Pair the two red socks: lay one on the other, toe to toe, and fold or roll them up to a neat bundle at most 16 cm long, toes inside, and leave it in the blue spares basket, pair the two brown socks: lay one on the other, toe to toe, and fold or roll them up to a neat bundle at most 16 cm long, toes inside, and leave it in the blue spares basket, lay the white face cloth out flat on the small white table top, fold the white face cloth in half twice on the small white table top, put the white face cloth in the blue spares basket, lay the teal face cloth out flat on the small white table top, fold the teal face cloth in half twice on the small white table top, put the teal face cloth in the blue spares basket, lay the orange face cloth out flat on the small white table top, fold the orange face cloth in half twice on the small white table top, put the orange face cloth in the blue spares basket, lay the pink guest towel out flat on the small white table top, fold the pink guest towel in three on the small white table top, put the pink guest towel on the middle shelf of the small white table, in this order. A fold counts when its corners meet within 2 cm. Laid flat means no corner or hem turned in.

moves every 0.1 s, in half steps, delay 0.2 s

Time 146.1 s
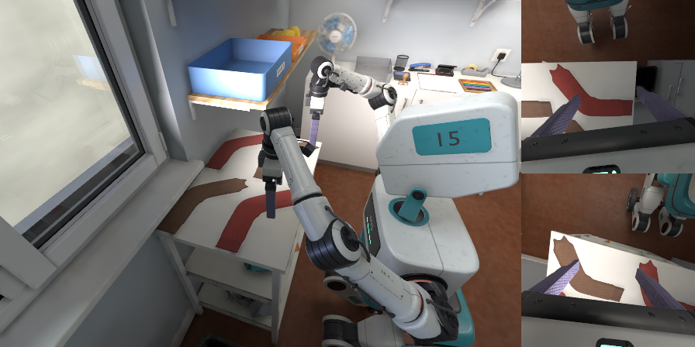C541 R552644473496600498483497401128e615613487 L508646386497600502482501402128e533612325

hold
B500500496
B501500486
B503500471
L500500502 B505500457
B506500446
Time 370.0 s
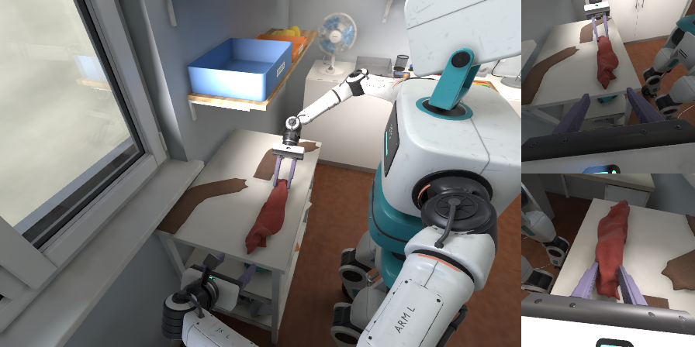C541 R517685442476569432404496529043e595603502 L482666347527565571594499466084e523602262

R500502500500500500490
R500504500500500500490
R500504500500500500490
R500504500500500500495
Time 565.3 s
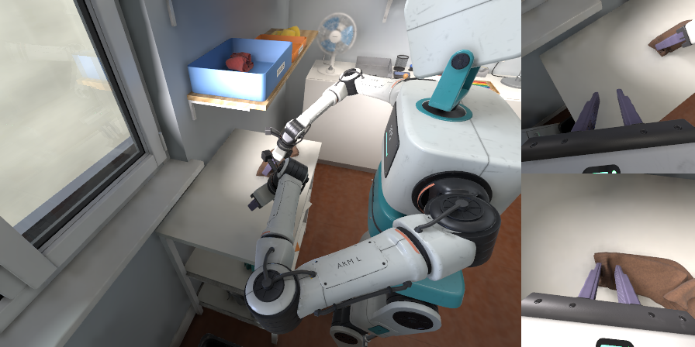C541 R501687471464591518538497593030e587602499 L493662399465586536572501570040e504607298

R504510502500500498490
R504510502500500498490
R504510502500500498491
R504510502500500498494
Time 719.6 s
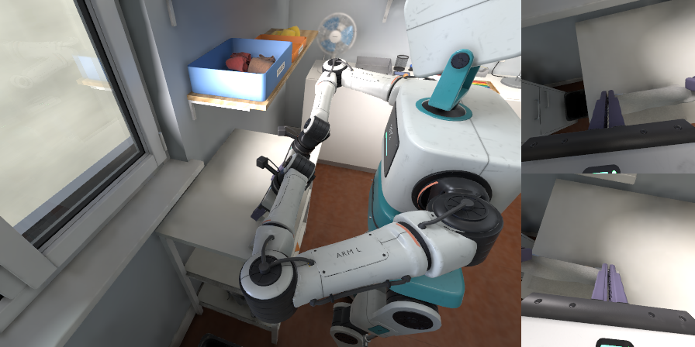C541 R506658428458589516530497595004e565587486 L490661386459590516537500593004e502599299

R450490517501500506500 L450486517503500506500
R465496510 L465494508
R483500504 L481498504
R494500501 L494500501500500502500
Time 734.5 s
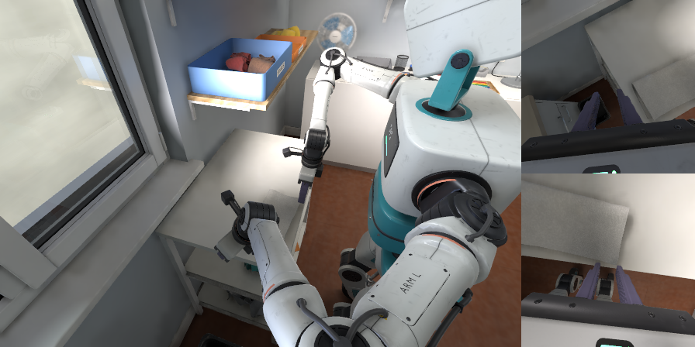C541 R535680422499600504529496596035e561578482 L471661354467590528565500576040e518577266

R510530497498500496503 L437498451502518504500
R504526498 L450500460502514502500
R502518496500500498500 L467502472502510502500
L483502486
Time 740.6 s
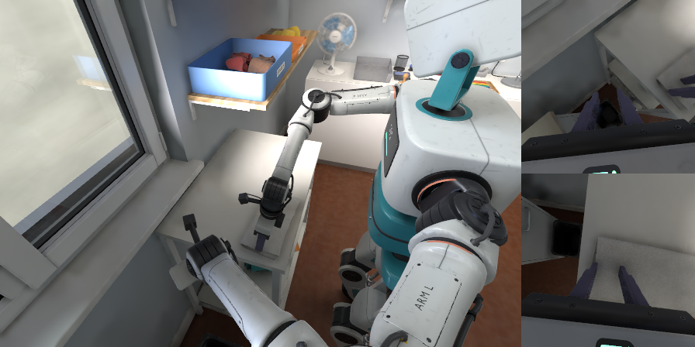C541 R495687379488599508530496595048e540593435 L454661341470588536577501564040e523579260

R500508500
hold
R500508500500500498492
hold
R502506500500500500492
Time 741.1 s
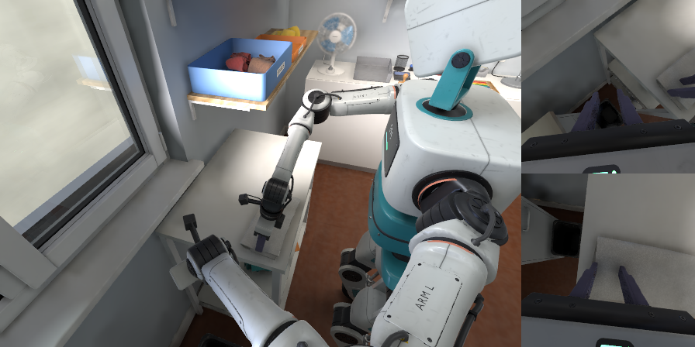C541 R495688379488599508530496595048e540594435 L454660341469588536577501564040e523579260

hold
R502508502
hold
R502508502500500500492
R503508506
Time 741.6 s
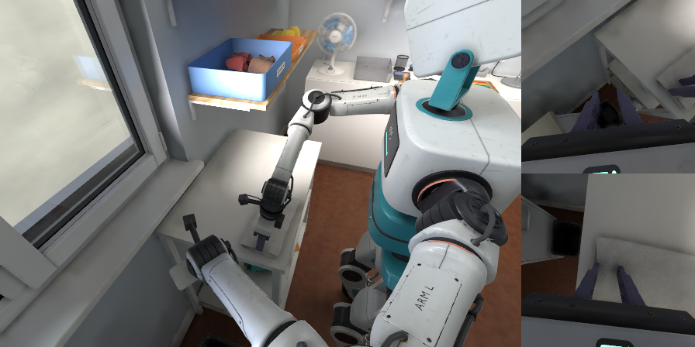C541 R495688379488599508530496595041e540594435 L454660341470588536577501564040e523579260

R503508508500500498492
R503508510
R505508511500500500493
R505508513
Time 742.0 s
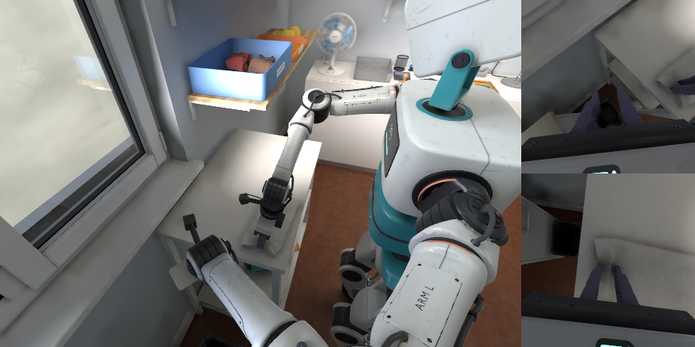C541 R495688379488599507530496595026e540594436 L454660341470588536577501564040e523579260

R505508511502500500493
R503508512
R503510510500500498495
R503508510
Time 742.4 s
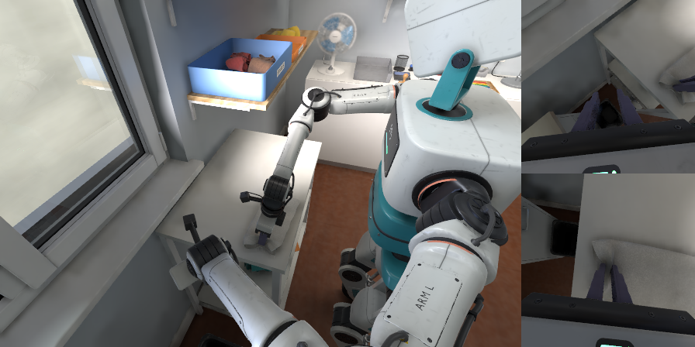C541 R496688381488599507530497595014e540593438 L454660341470588536577501564040e523579260

R505508511502500498497
R505508511
R503510510
R503508508500500500500
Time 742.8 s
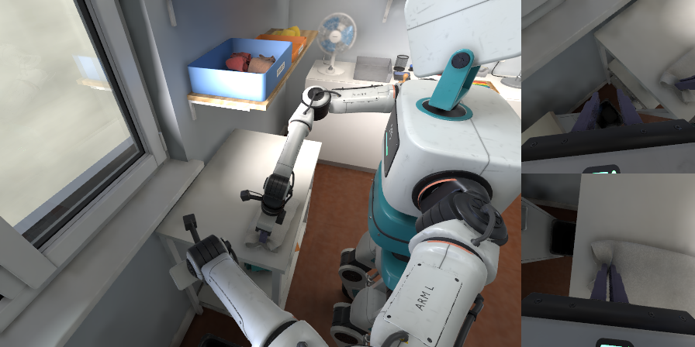C541 R497688382488599507530496595006e540593439 L454660341470588536577501564040e523579260

hold
hold
hold
hold
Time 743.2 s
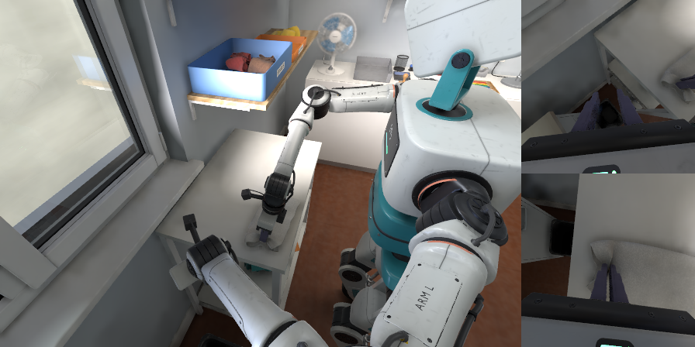C541 R497688383488599507530497595006e540593440 L454660341470588536577501564040e523579260

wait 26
R502508504502500498490
hold
hold
hold
hold
hold
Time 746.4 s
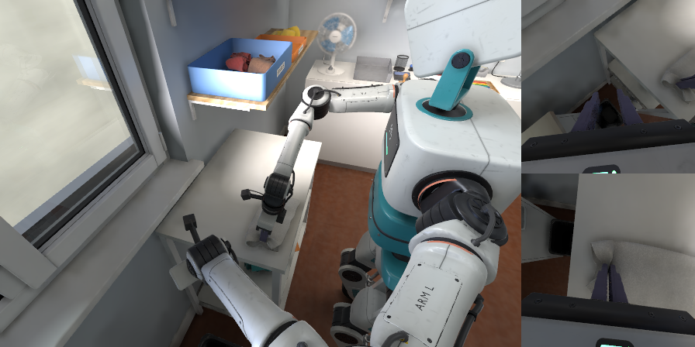C541 R497688383488599507530497595005e540593440 L454660341470588536577501564040e523579260

hold
R501496506502500500500
R503482508
R503470510
R505460513500500500500
R506458515
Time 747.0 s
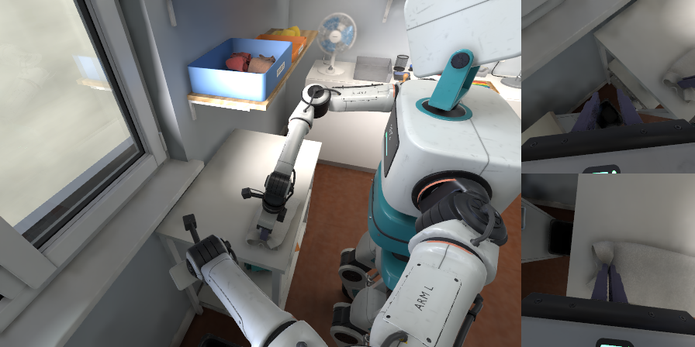C541 R497686384488599508530496595004e540591441 L454661341470588536577501564040e523579260

R508462517
R508470517
R506480515
R501490508
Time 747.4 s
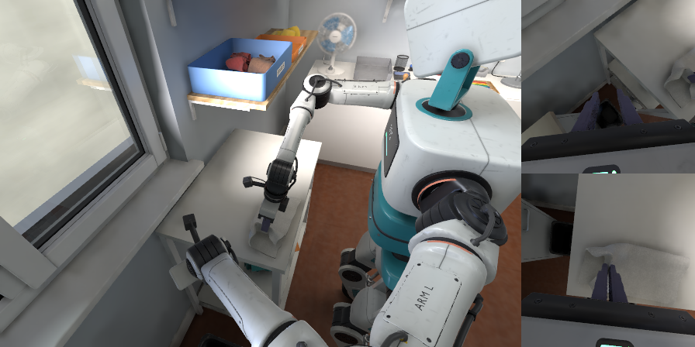C541 R499677387488599508530496595004e541585446 L454660341470588536577501564040e523579260

hold
R500500500
hold
hold
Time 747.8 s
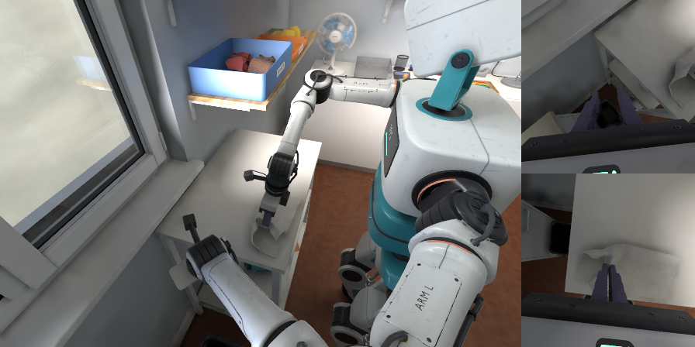C541 R499674389488599508530496595004e542584448 L454660341470588536577501564040e523579260

hold
hold
hold
hold
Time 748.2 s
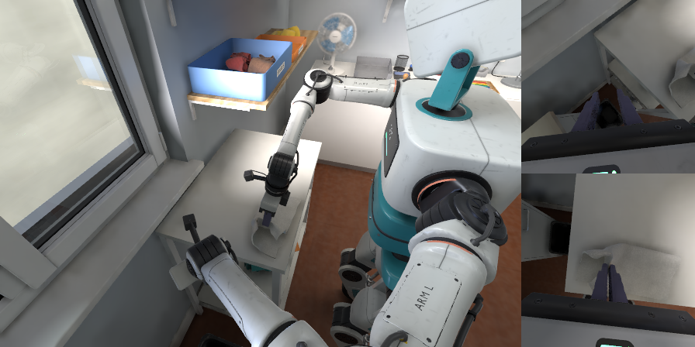C541 R499674389488599508530496595004e542583448 L454660341470588536577501564040e523579260

R492506495
R483510488
R478516482
R476520479
R480528478500500502500
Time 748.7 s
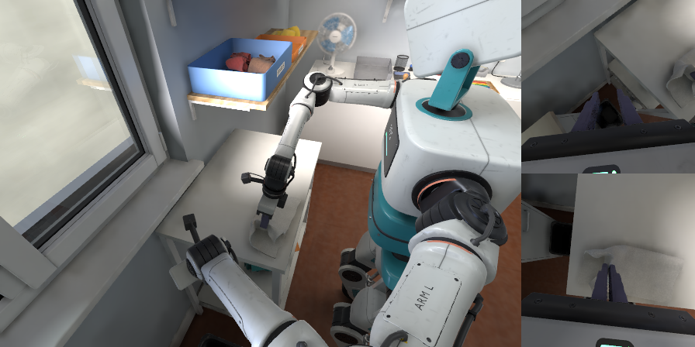C541 R497676388488599508530496595004e541585446 L454660341470588536577501564040e523579260

R486532478
R492528483
R495520491
R498512496
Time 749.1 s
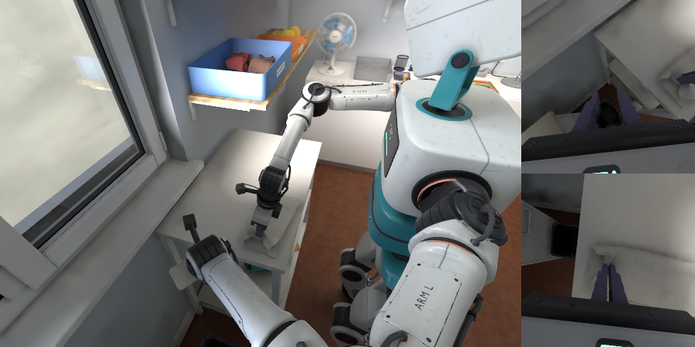C541 R493682383488599508530496595004e540590439 L454661341470588536577501564040e523579260

R500504498
hold
hold
R498494496500500500532
R497490492500500500540
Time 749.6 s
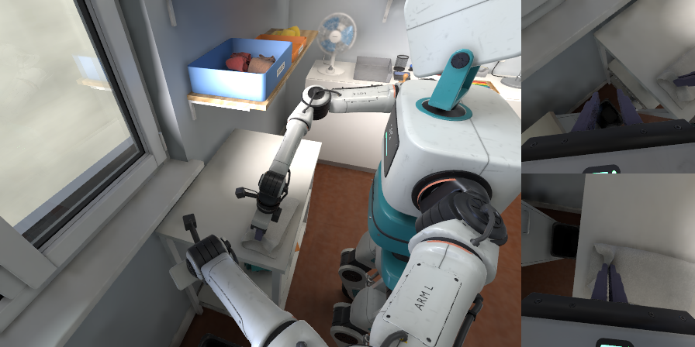C541 R493684382488599508530496595004e540592438 L454660341470588536577501564040e523579260

R497484488502500500540
R499480488504500498540
R501476488506500499524
R503476490508500497500
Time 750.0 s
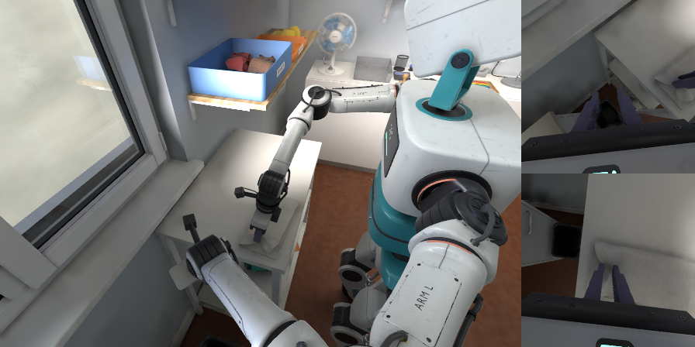C541 R492682380488599509530495595041e540590435 L454661341470588536577501564040e523579260

R503480494508500497500
R500486498508500497500
R502494498
hold
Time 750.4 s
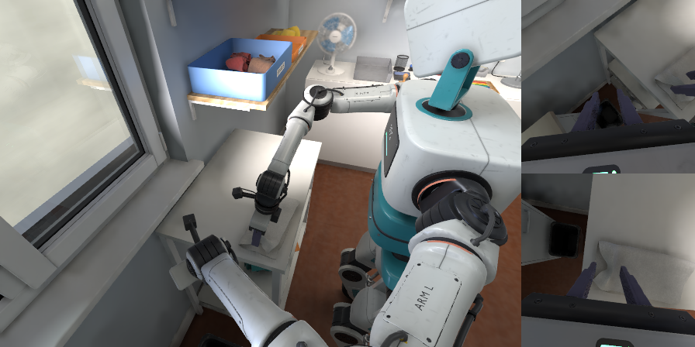C541 R493677378490598514530490595054e540588431 L454661341470588536577501564040e523579260

hold
hold
R503502512496500502482
R507504527489500505461
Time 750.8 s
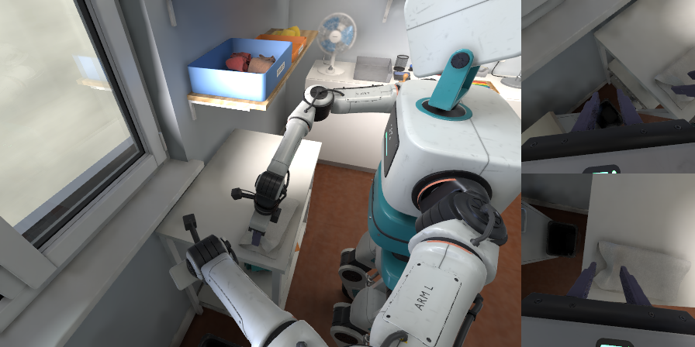C541 R493676378491598516530488595054e540588429 L454660341470588536577501564040e523579260

R512506539487500505500
R517512544490500501460
R520526540
R517538532500500500472
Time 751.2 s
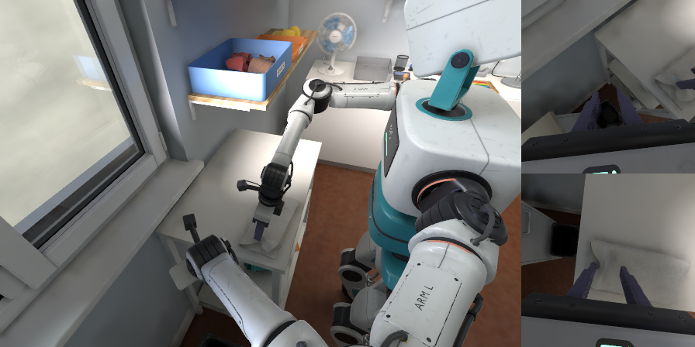C541 R495678384488599509530495595046e540587439 L454660341470588536577501564040e523579260

R512538523
R507530513
R503516506
hold
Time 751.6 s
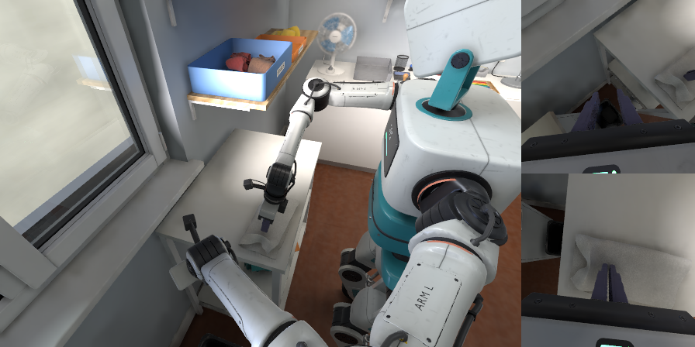C541 R498685391488599508530496595004e542590447 L454661341470588536577501564040e523579260

hold
R500500500
hold
R500502500
hold
R500502500
R500502500
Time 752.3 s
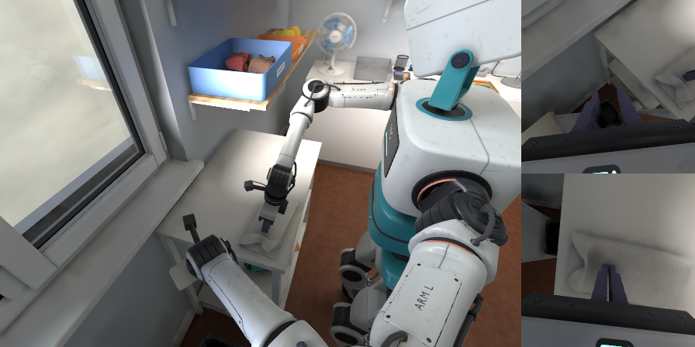C541 R499686391488599508530496595004e542591447 L454661341470588536577501564040e523579260

R500504498500500500497
R497504490
R494502481
R492502477500500500507
R492502477
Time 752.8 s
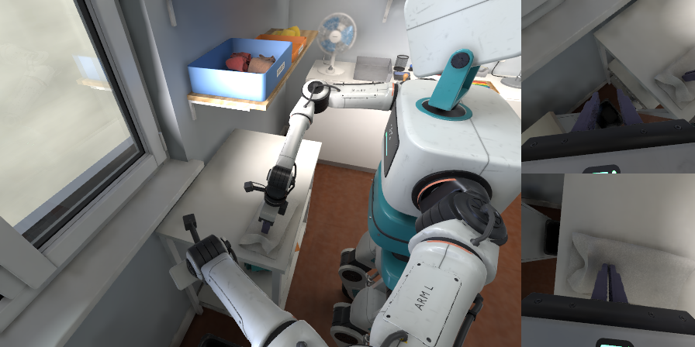C541 R498687390488599508530496595000e542591446 L454660341470588536577501564040e523579260

R492502479
R492502477
R492502477
R494502477
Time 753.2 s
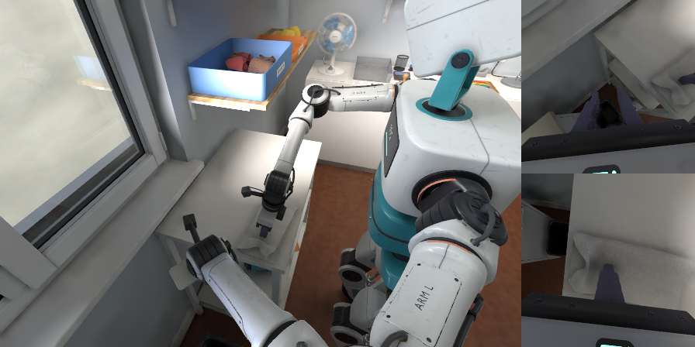C541 R497687386488599508530496595000e541593442 L454660341470588536577501564040e523579260

R494502479
R492502477
R490502477
R492502477
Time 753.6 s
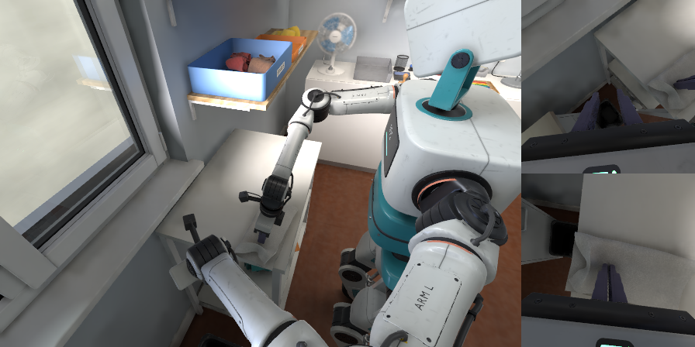C541 R495687381488599508530496595004e540594437 L454660341470588536577501564040e523579260

hold
R498500496
hold
hold
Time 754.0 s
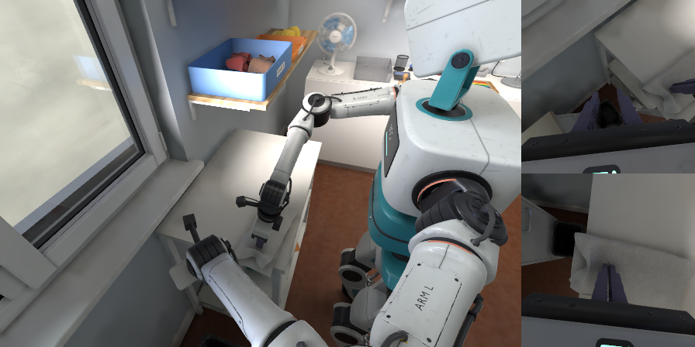C541 R494687377488599508530496595004e540595432 L454661341470588536577501564040e523579260

hold
R498502498
R497502490
R496502485
R494502483
R494502483
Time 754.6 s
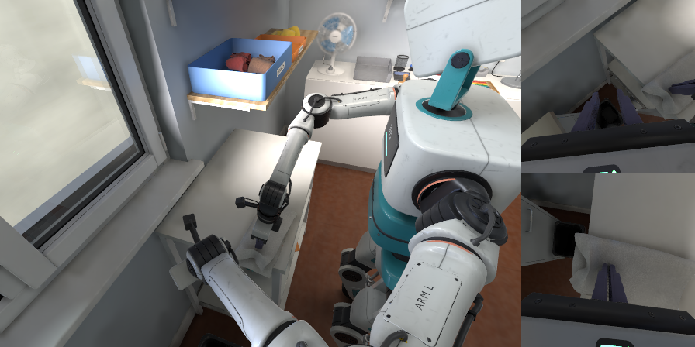C541 R493687375488599508530496595004e540595431 L454660341470588536577501564040e523579260

R496502483
R497500488
R499502494
R498502498
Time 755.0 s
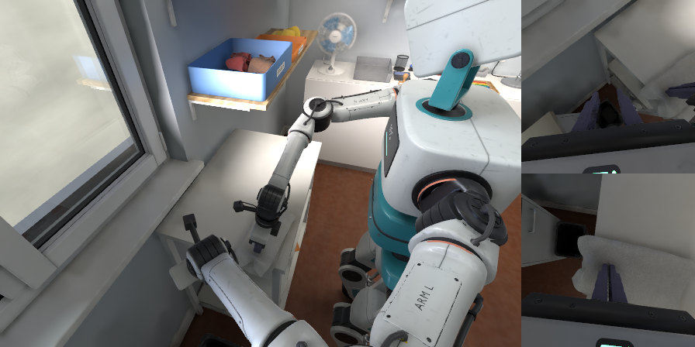C541 R492687372488599508530496595004e540596427 L454660341470588536577501564040e523579260

hold
hold
hold
hold
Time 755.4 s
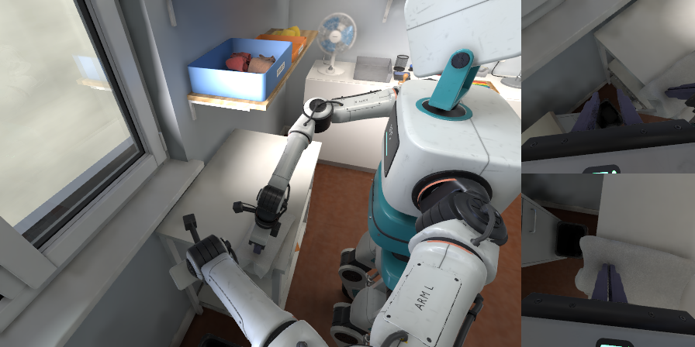C541 R492687371488599508530496595004e540597427 L454660341470588536577501564040e523579260

R498502498
R497502494e502514498
Re504526502
R499502494
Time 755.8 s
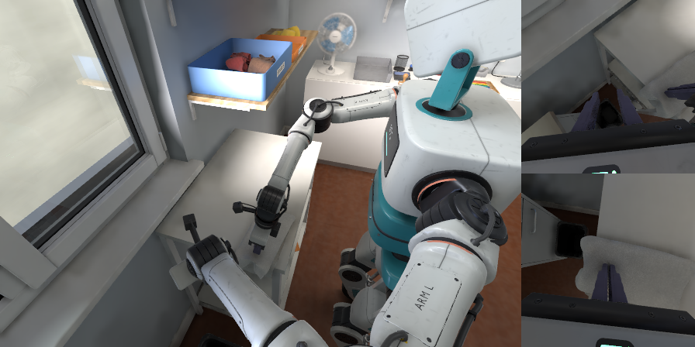C541 R492687371488599508530496595004e540597426 L454660341470588536577501564040e523579260

R497502492e503516492
R497502492e504522496
R497502494e506526501
R498502496e508532503
